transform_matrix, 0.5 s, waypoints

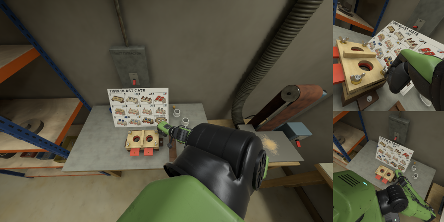R 377 -298 89, 34 8 -94, 94 -12 33, 0, tips 21 44 80, 18 45 124, 6 43 75, -10 40 66. Base. Head -49 52. Camera 100 -57 778, 41 -47 -78, -75 -66 0
matrix: 0.084 0.937 0.340 0.377 0.990 -0.118 0.078 -0.298 0.114 0.330 -0.937 0.089; gripper: 0.000; thumb: 0.021 0.044 0.080; index: 0.018 0.045 0.124; middle: 0.006 0.043 0.075; ring: -0.010 0.040 0.066
base: 0.000 0.000 0.000
head: -0.849 0.900

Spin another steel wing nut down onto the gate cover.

matrix: 0.083 0.937 0.339 0.379 0.990 -0.117 0.079 -0.294 0.113 0.329 -0.937 0.092; thumb: 0.022 0.045 0.081; index: 0.017 0.047 0.124
